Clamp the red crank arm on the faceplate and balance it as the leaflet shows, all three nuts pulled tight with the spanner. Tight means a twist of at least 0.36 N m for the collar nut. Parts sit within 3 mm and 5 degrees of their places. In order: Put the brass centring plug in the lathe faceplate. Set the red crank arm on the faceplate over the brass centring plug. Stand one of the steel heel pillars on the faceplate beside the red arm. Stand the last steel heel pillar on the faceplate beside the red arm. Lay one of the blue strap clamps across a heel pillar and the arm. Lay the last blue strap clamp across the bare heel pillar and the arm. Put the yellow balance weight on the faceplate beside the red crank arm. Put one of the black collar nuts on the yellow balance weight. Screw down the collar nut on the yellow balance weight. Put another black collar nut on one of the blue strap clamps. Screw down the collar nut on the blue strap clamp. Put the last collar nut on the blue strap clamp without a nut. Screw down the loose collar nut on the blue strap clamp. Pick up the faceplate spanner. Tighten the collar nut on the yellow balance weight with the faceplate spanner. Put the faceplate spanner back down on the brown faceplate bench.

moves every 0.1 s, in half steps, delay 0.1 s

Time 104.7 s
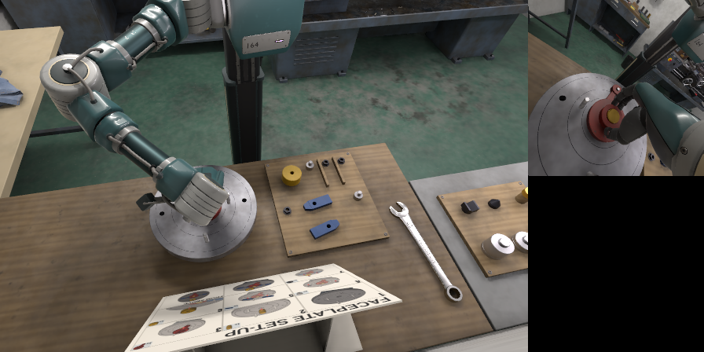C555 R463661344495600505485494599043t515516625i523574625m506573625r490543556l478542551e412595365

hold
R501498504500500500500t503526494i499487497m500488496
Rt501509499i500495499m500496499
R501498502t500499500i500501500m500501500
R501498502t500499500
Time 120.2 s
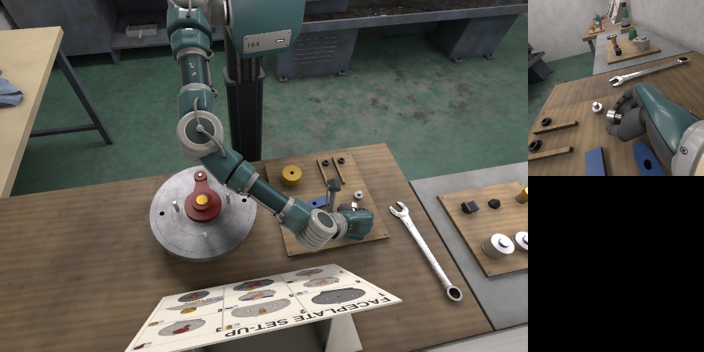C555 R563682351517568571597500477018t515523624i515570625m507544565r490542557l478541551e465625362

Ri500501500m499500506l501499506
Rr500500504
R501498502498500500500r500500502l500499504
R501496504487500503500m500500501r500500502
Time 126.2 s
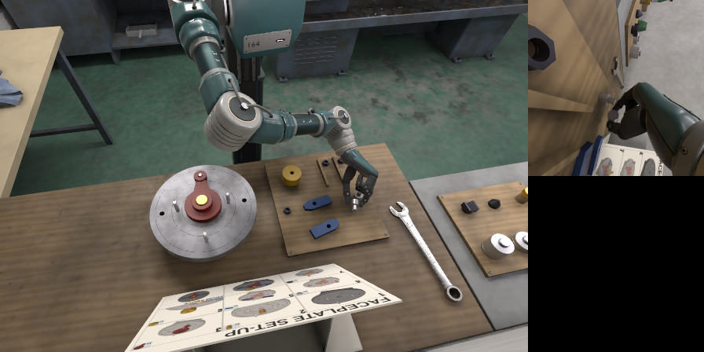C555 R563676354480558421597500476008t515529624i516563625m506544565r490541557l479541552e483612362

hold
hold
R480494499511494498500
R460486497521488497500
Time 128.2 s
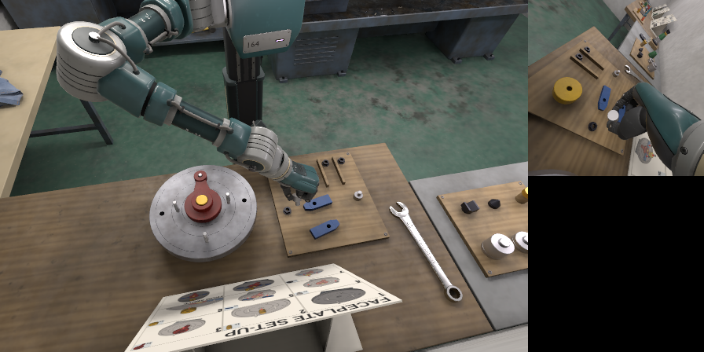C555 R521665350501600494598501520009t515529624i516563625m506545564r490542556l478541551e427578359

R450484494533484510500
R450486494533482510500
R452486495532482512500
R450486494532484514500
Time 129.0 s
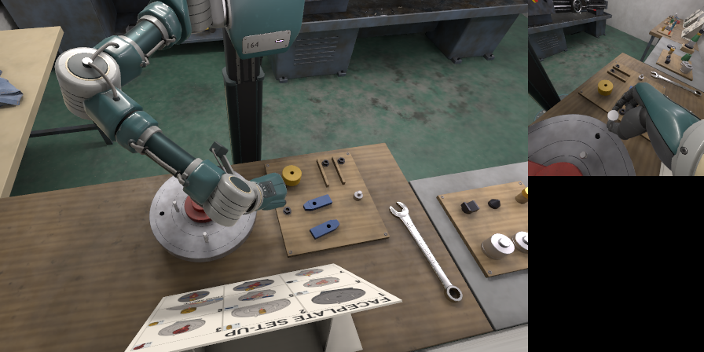C555 R497658348482590539590499544009t515529624i516563625m506545563r490542556l478541551e422589360

R460500497525486516500
R469512499518490512500
R484522500510494509500
R495518503e518510494
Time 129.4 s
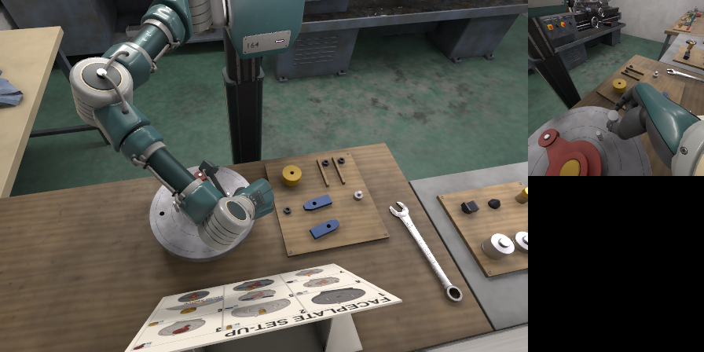C555 R489660347469580551586500552009t515529624i516563625m506545563r490543556l478542551e428594358

Re511498496
R501500502
hold
hold
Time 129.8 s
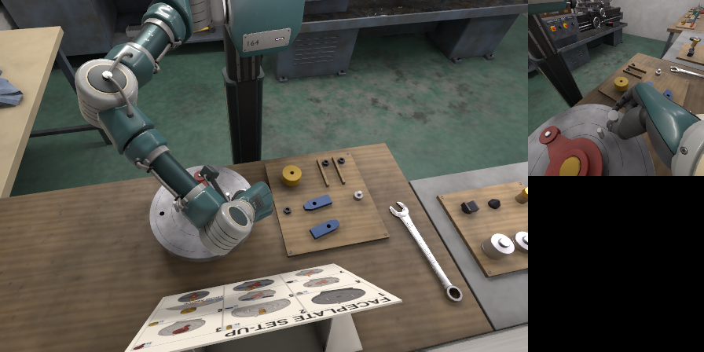C555 R488661348469580551585500552009t515529624i516563625m506545563r490543556l478542551e429593358

hold
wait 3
R503498505
hold
hold
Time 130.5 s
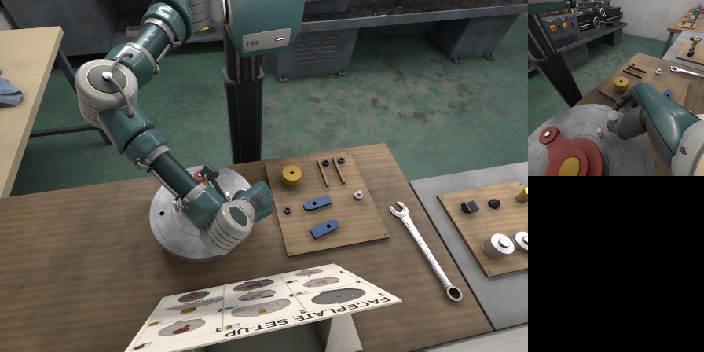C555 R489661348469580551585500552009t515529624i516563625m506545563r490543556l478542551e429593358

hold
R501504504496500499500
R501510504494500499500
R499512504
R501514502
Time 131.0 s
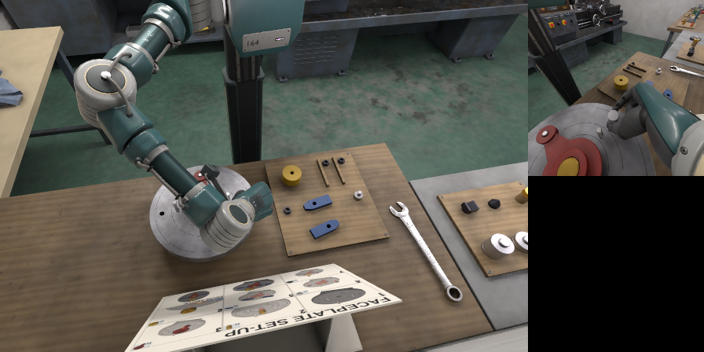C555 R489663348469581549585501552009t515529624i516563625m506545563r490543556l478542551e428593358

R501516502
R501516504
R501508504
hold
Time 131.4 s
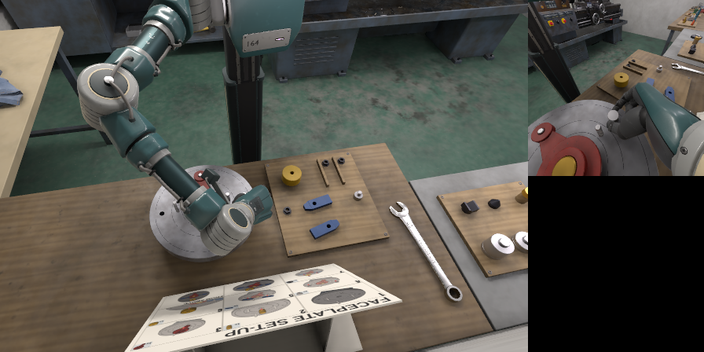C555 R489666348469582549585501552009t515529624i516563625m506545563r490543556l478542551e429595358

Rt503515496i502488497
hold
Rt502511497i501491498
Rt500503499i500496499
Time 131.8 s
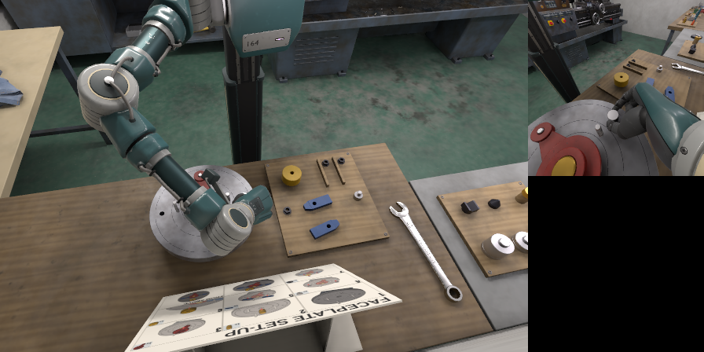C555 R489666348469582549585501552009t516530624i516563626m506545563r490543556l478542551e429595358

Rt499499500i500500499
Rt499498500i500501499
Rt499498500i500502500
Rt500498500i500502500
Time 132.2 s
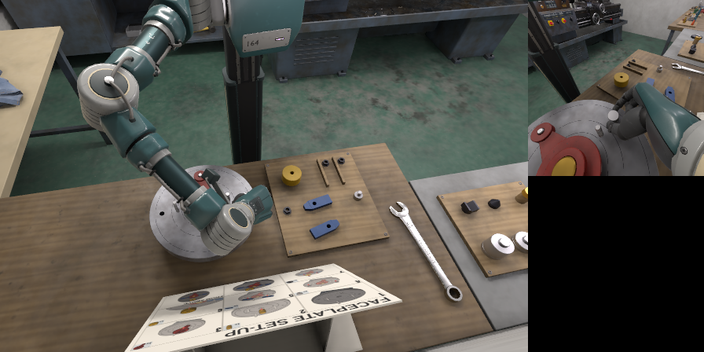C555 R489666348469582549585501552012t515527624i515565625m506545563r490543556l478542551e429595358

Rt500495500i500505500m500500502r500499501l500499501
R501500502t500495500i500506500m500499506r500499502l500500503
Rr500500505l500499504
Rm500500506r500499504l501497504
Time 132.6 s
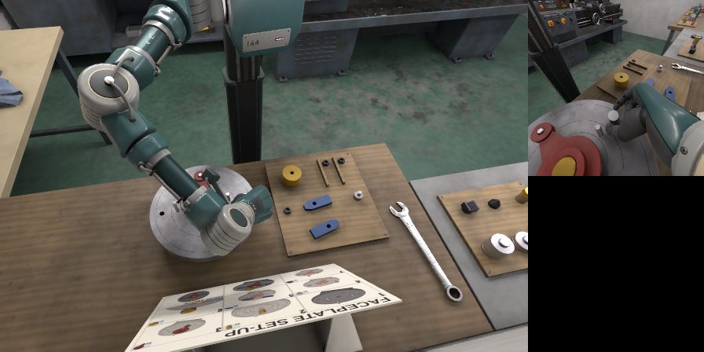C555 R489666348469582549585501552019t515523624i515570625m506544567r490542557l478541553e429595358

Ri500501500m500500506r500499507l501498505
R501498502
R501494502r500499504
R503480503498500500500m500500501r500500502l501500501
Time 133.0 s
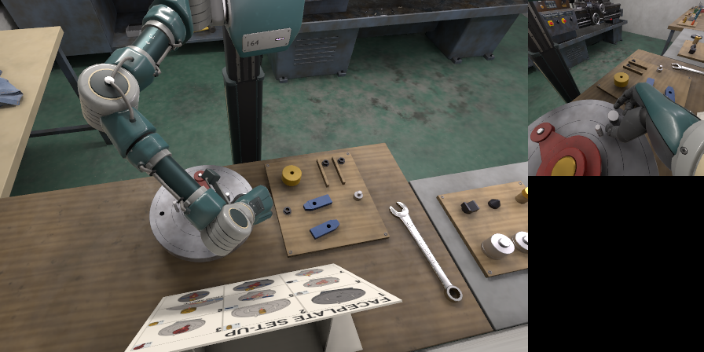C555 R489666348469581549585501552021t515522624i515572625m506544573r490541565l478539558e429595358

R511468507495500497500m500500501r500500501
R530468511486502491500
R550474516478502487500l500500501
R562486516473504483500
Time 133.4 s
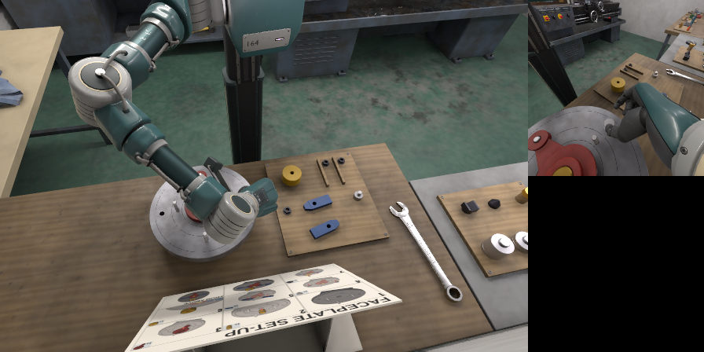C555 R495660349475588541586501551021t515522624i515572625m506543574r490540566l479539559e426591359

R570498518469504483500
R570504518467504482500
R569504520468504480500
R569506520470504481500
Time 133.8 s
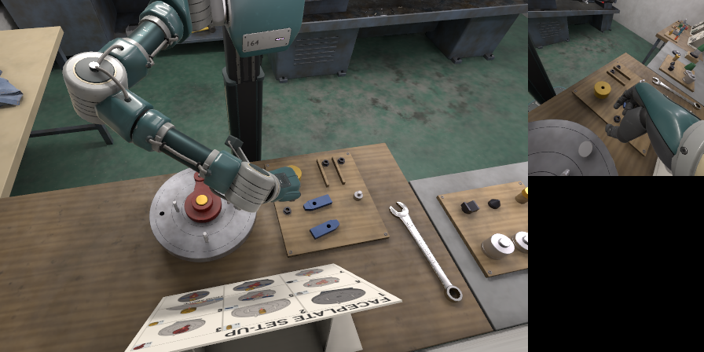C555 R508661351486596523587501549021t515522624i515572625m506543574r490540566l479539560e426590359

R569508520469506483500
R569508520467506482500e526462494
R569506520467504482500
R570504518467504484500
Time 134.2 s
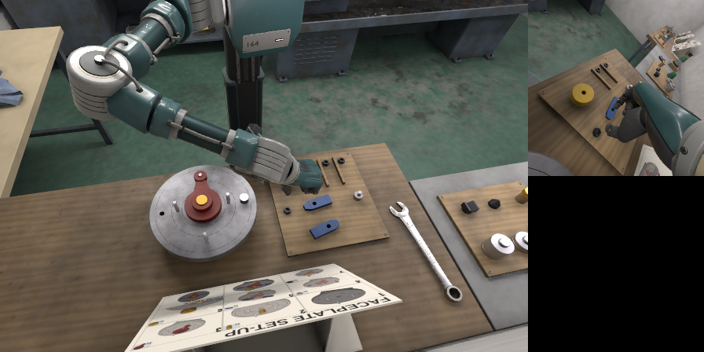C555 R526663355501600497589501545021t515522624i515572625m506543574r490540566l479539560e431584357

R567506520467504484500
R559506518471504485500e552452496
R550506516476504488500e558446499
R544506514478502489500e555458501
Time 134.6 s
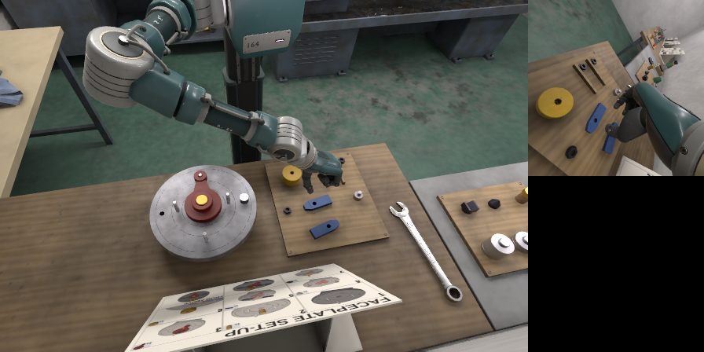C555 R538664357510597477590501543021t515522624i515572625m506543574r490540566l479539560e439578356

R543506516480502489500e538500496
R543506516479502491500e509548490
R542506514479502491500e499584487
R549506511476504488500e500600490
